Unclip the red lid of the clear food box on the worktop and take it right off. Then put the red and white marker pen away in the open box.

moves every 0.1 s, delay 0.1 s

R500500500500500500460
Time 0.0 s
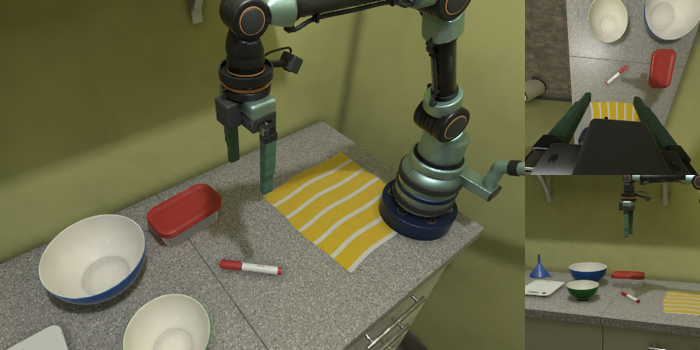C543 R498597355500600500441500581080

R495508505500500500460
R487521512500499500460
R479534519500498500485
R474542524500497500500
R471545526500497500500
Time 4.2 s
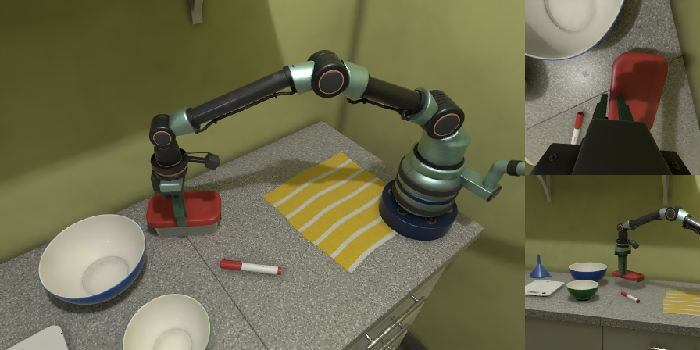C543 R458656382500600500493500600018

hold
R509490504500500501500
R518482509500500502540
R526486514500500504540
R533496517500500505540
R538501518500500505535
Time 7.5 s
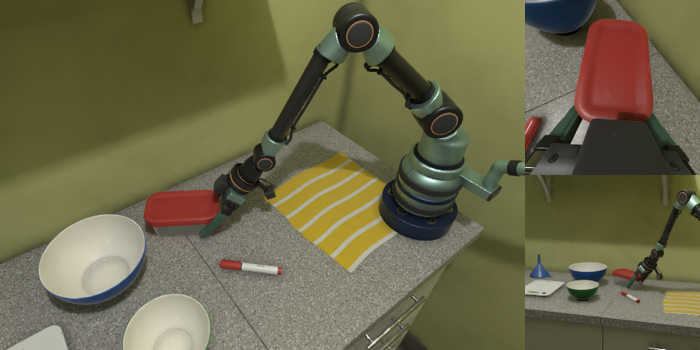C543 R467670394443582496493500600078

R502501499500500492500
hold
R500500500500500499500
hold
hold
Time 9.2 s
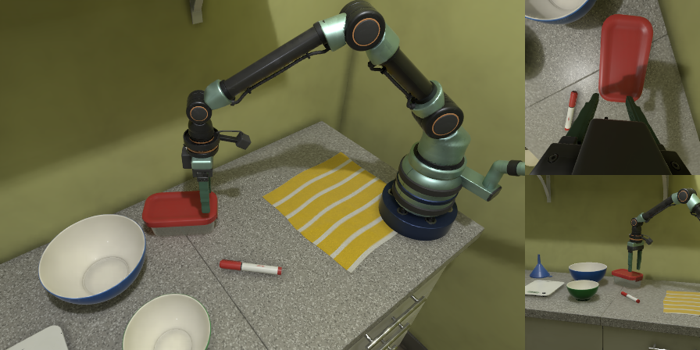C543 R467649387497600500493500600040

R467503485500499498500
R473503487500500499500
R483502491
hold
hold
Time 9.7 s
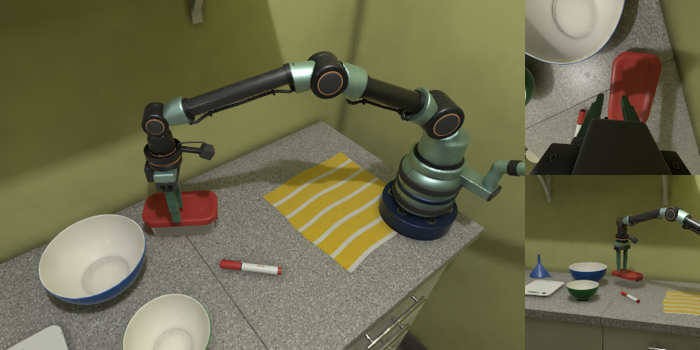C543 R456650382500600500493500600032

hold
R499507500500500500500
R499514500
R500516500
R500512500
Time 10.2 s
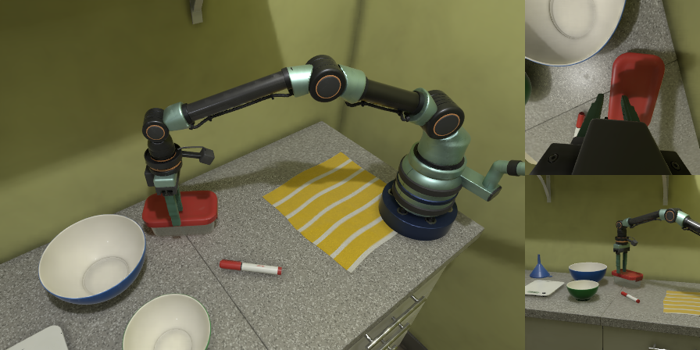C543 R456655382500600500493500600032

hold
R500502500
hold
R500500500500501500468
hold
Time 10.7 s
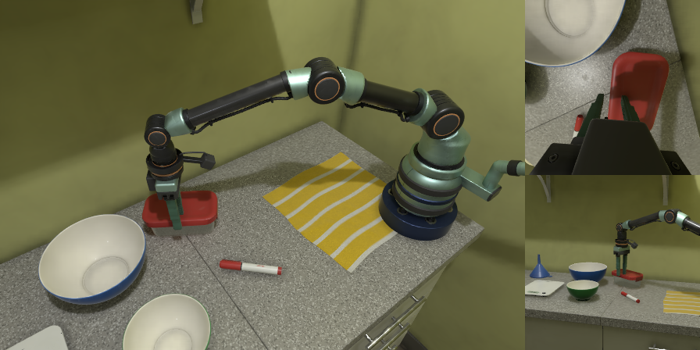C543 R456656382500600500494500600012

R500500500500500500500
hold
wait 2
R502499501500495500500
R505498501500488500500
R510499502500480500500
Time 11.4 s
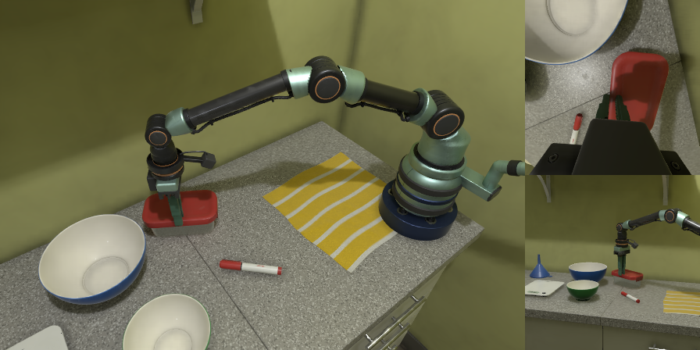C543 R457656382500600500486500599011

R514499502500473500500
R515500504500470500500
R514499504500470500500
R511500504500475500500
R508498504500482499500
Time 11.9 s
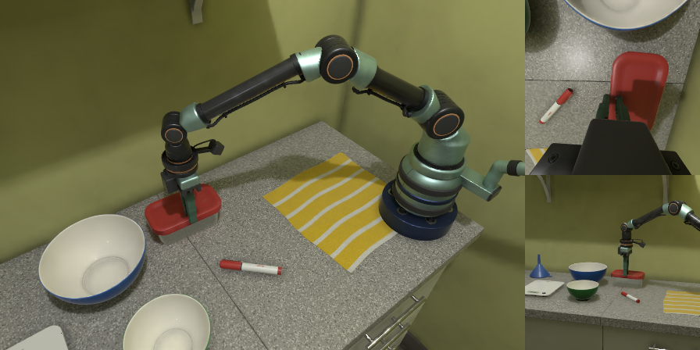C543 R464655384499600500440500580012

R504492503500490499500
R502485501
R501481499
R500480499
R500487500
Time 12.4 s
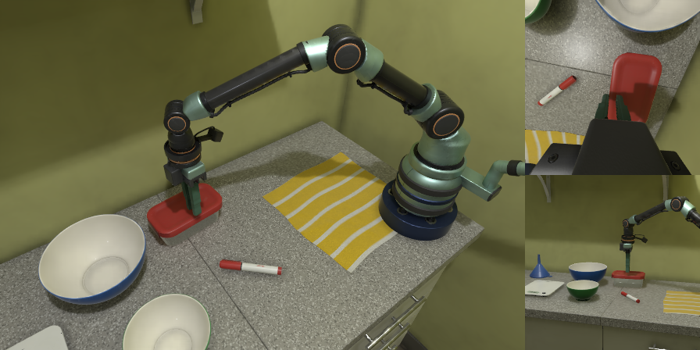C543 R465648384500600500433500574013

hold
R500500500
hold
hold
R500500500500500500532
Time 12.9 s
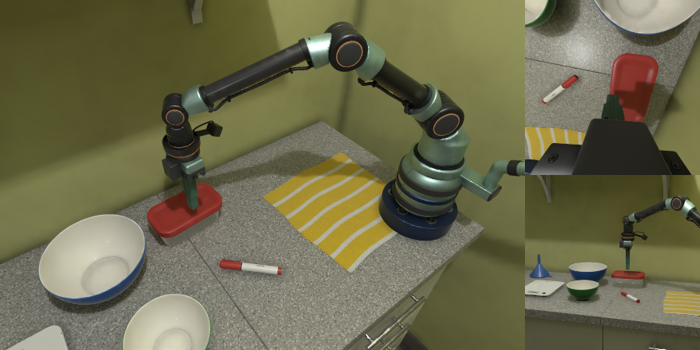C543 R465647384500600500433500574000

hold
hold
hold
R500502500
R500511500500502500500
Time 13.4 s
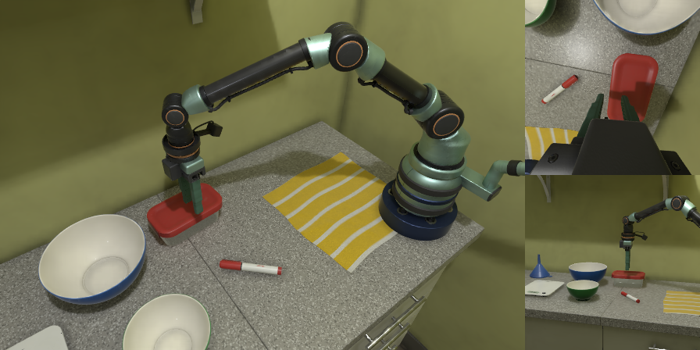C543 R465647384500600500433500575032

R501521500500503500500
R500522500
R500517500
R500509500
hold
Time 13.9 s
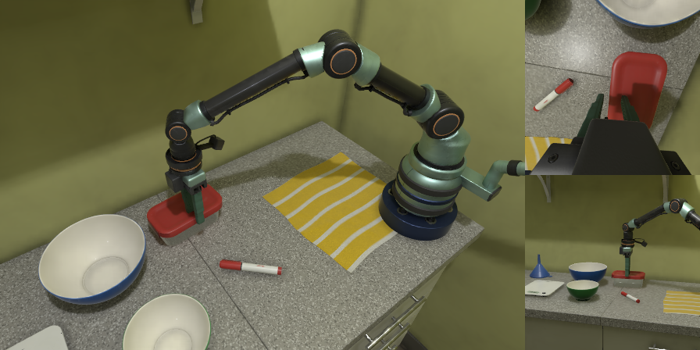C543 R465656384500600500435500576032

hold
R500500500500500500468
hold
hold
hold
hold
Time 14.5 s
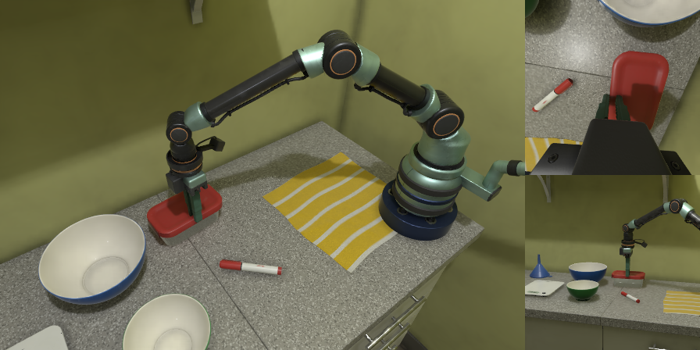C543 R465656384500600500435500576011

hold
R499492500
R500484500
R500478500
R500478499
R500486500
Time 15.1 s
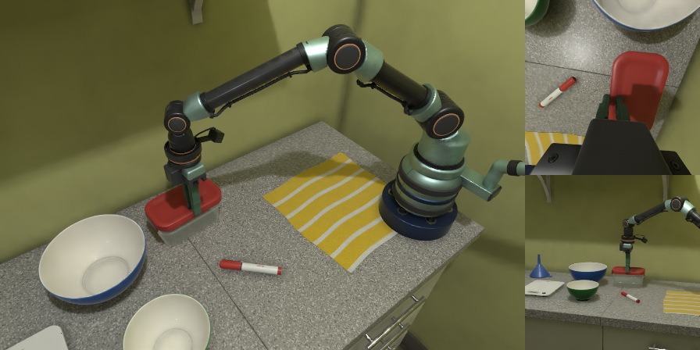C543 R465647384500600500435500576011

R500495500
hold
hold
R512500485500503500500
R524500469500505500500
R534500456500506500500
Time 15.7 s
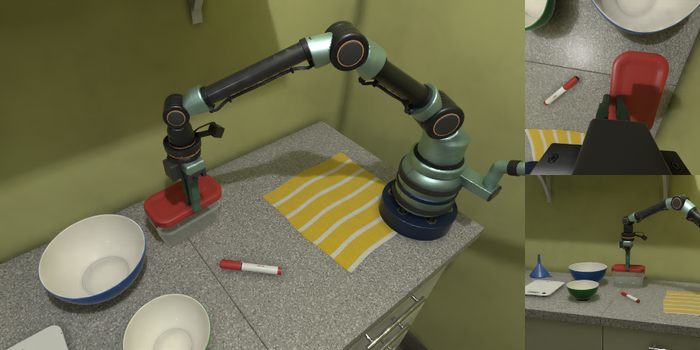C543 R468647380500600500437500578011

R539500451500507500500
R542500448500507500500
R542500448500507500500
R541500447500507499500
R541500448500508499500
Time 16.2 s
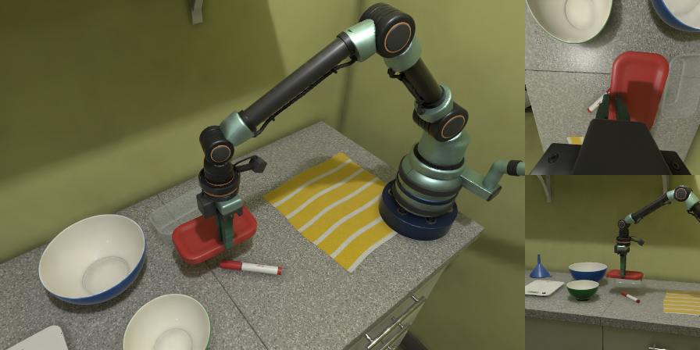C543 R489647354500600500447500585011

R541503448500508500500
R539509451500507500500
R533521458500505500500
R527532466500504500500
R521539474500503500500
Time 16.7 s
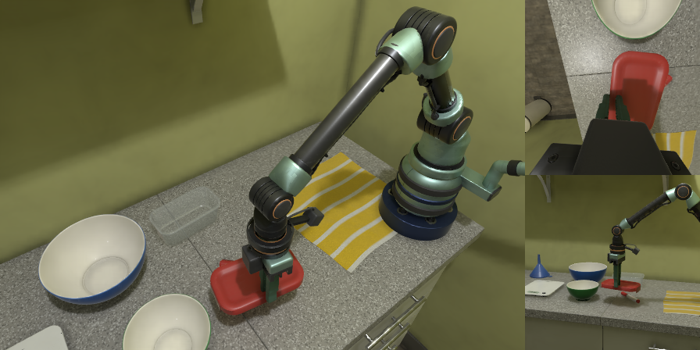C543 R508653330500600500458500591011

R516538480
R509531488500501500500
R503521495500500500514
R500511499500500500507
hold
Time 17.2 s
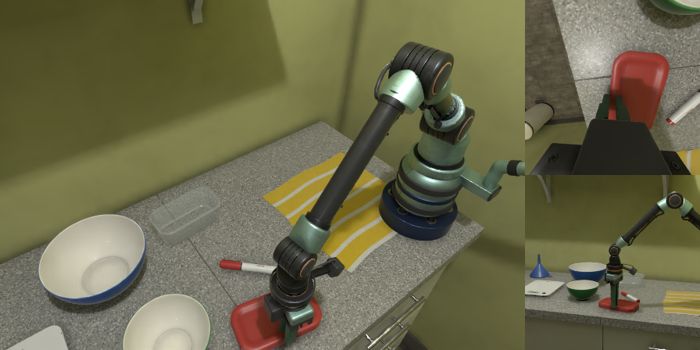C543 R514669323500600500460500592011

hold
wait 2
R500488501
R498476505500502500518
R490475520500508500500
R483482538500515500500
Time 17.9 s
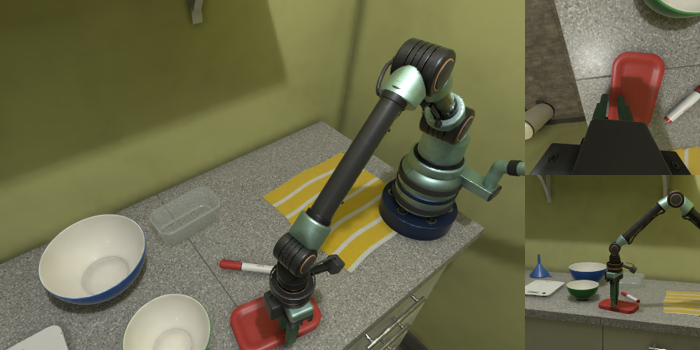C543 R513663324500600500462500593018

R478490549500520500500
R477496552500522500500
R476498552500522500500
R477498551500521500500
R480499544500518500500
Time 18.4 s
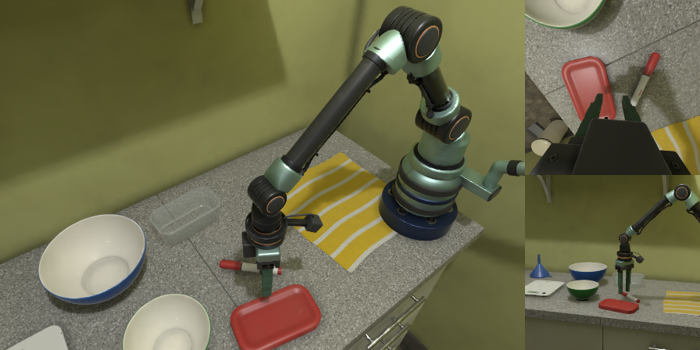C543 R502658350500600500498500600036

R485500534500514500500
R491499518500508500500
R497500506
hold
hold
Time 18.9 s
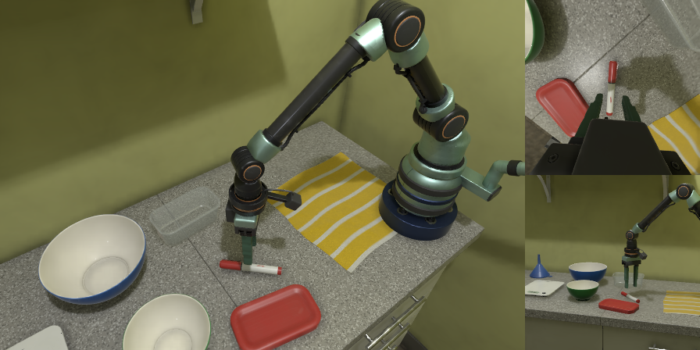C543 R496658362500600500515500599036

R500510499
R500520498
R500525498
R500523499500499500500
R500519500
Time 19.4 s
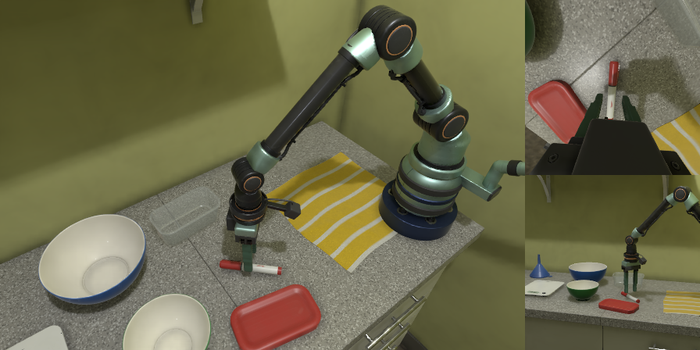C543 R496668361500600500514500599036

R500514500
R500508500
R500503500
hold
R500500500500500500464
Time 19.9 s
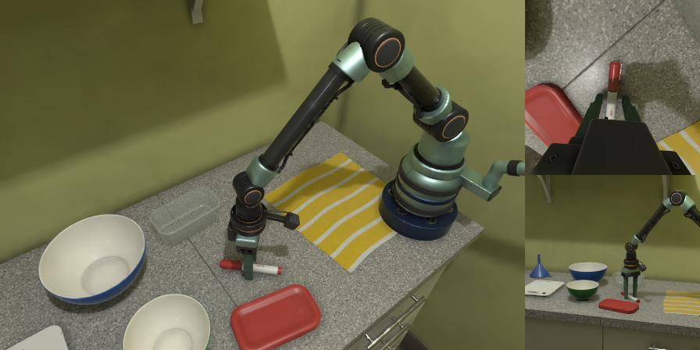C543 R496672361500600500514500599036

hold
hold
hold
hold
hold
R498482501500499500500
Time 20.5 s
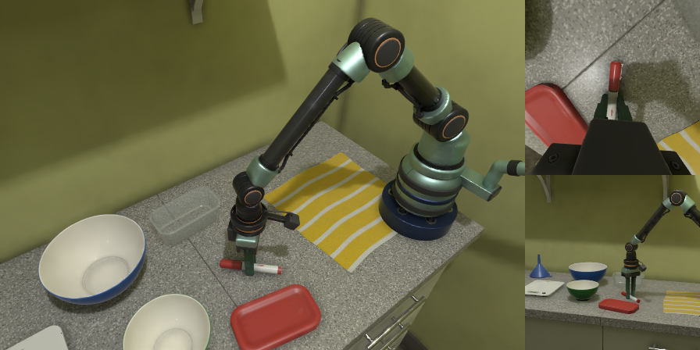C543 R496672361500600500514500599016

R495465504500495500500
R483455514500483500500
R470457525500472500500
R457471535500468500500
R450488541500469500500
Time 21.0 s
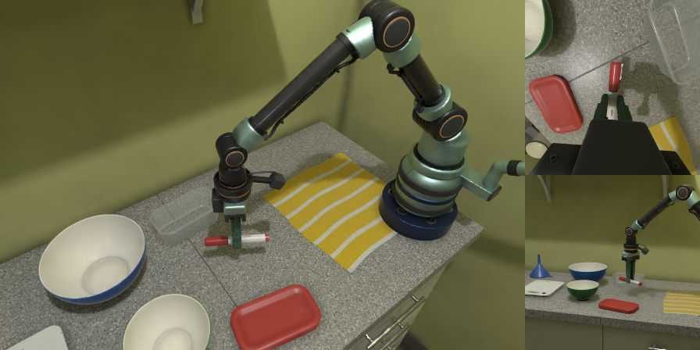C543 R482652373500600500474500597016

R446498545500471500500
R447500544500472500500
R453501538500476501500
R463502530500481501500
R479501517500489501500
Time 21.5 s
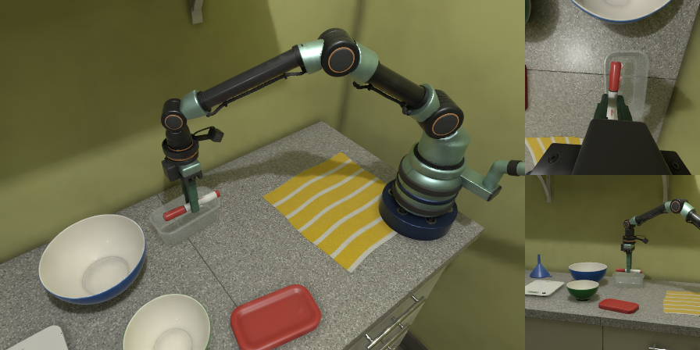C543 R460652391501600500439500579016

R492501506
hold
hold
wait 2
R499516500500499500500
R499531500500498500500
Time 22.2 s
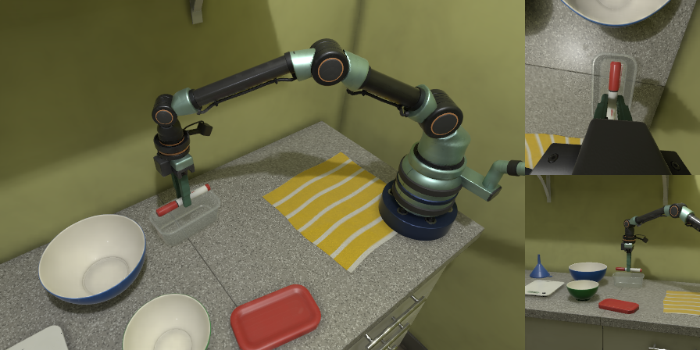C543 R458652393500600500436500577016

R499536500
R499532500
R500526500
R500520500500500500515
R500511500
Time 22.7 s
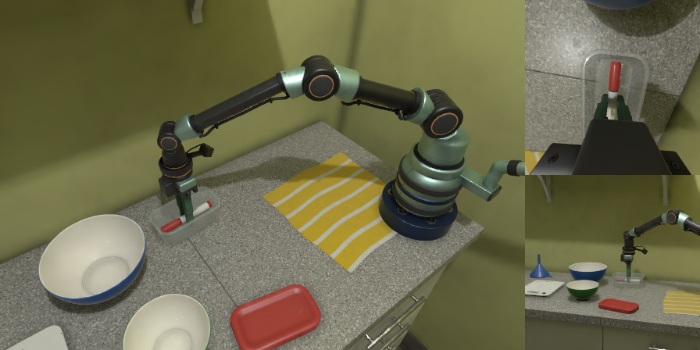C543 R458669393500600500435500576016

hold
hold
hold
hold
R500482499
R500463499
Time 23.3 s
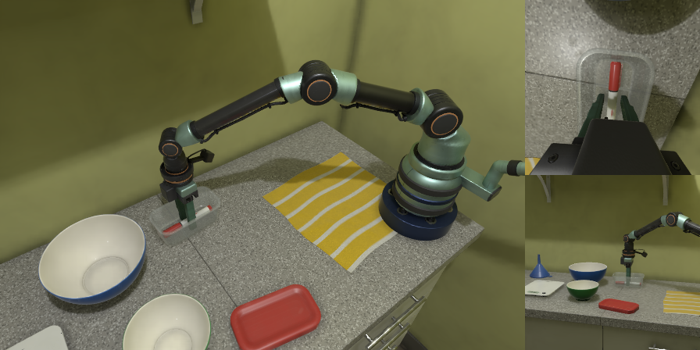C543 R458670393500600500435500576031

R500447500
R500441500500500500540
R500446500500500500540
R501458500500500500540
R501477500500500499520
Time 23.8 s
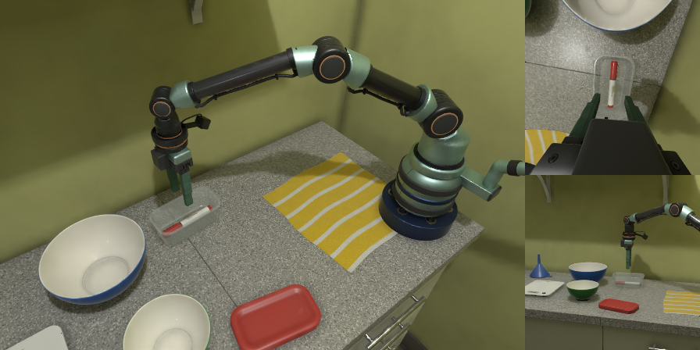C543 R457643392499600500435500576071

R500492500
hold
hold
hold
hold
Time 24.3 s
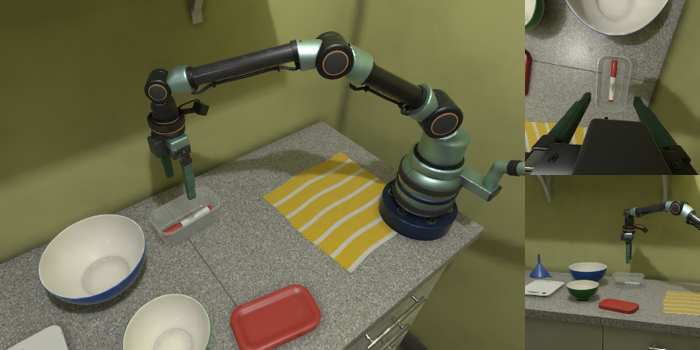C543 R458639392500600500435500576080

hold
hold
hold
hold
hold
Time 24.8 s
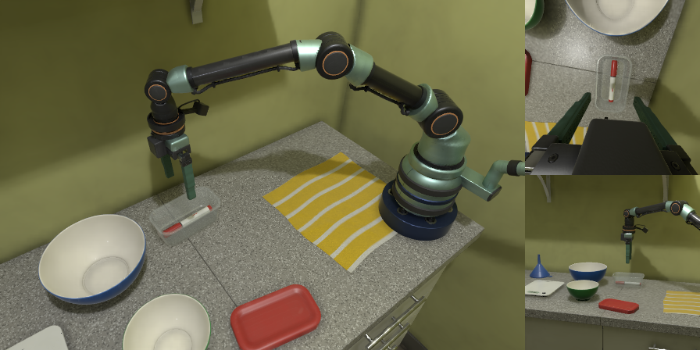C543 R458639392500600500435500576080

done
